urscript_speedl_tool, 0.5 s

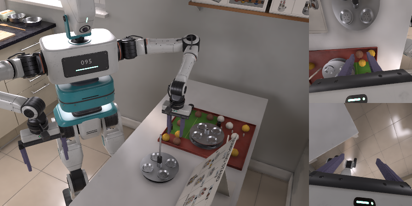R -403 819 787, 0 100 0, -89 0 -45, 128. L 117 891 1059, 2 100 4, -93 0 37, 49. Base. Camera 1758, 1 56 83, 100 -2 0

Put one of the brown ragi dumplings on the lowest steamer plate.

speedl(in_tool([0.000, 0.000, 0.000, 0.00, 0.00, 0.00]), a=5) # right
rq_move(0) # right
speedl(in_tool([-0.031, -0.012, 0.030, 0.03, -0.17, 0.27]), a=5) # left
rq_move(158) # left
set_base([0.000, 0.000, 0.000])
